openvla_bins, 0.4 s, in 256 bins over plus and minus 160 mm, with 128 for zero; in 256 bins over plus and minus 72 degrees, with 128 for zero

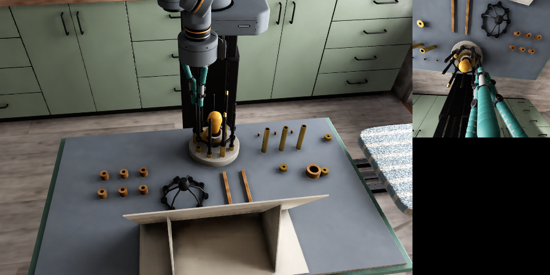R -22 -108 1011, -1 73 69, -52 59 -62, 9. Base. Camera 863, 1 -72 -69

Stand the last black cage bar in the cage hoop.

128 139 139 127 128 128 12 128 128 128
